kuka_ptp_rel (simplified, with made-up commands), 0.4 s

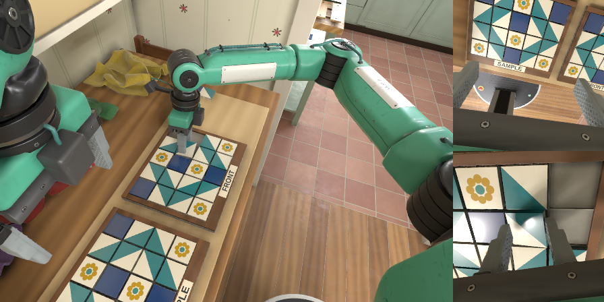R joints 81 67 -81 99 94 -88 28, 570 -408 891, -2 15 -99, 5 -99 -15, 39. L joints 102 1 -67 71 94 -115 74, 576 -82 1154, 0 0 -100, 0 -100 0, 110. Torso joints 556. Base. Camera 399 16 1435, 8 -62 -78, -96 -25 9

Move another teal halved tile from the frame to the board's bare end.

R: PTP_REL {A1 -1.21, A2 0.76, A3 -0.21, A4 -0.31, A5 -0.44, A6 1.20, A7 -1.23}
R: GRIP(38.1)
L: PTP_REL {A1 0.02, A2 -0.06, A3 -0.02, A4 -0.04, A5 0.00, A6 0.00, A7 0.02}
